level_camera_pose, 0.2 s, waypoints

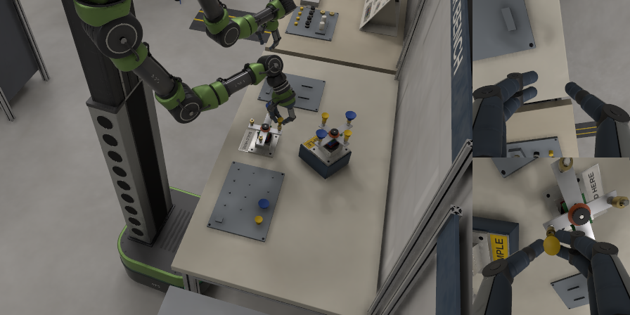R 176 1215 1218, -1 100 2, -80 -2 60, 10, tips 0 -15 144, 12 13 145, -12 11 146. L 151 1253 1748, -1 100 0, -84 -1 55, 36, tips 0 27 145, 12 -26 147, -12 -26 146. Base. Camera 1374, 1 76 65, 100 -1 0
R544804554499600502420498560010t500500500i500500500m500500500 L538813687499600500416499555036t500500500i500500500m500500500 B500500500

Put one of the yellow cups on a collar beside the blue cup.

R544804554499600502420498560000t500513495i500489496m500488495
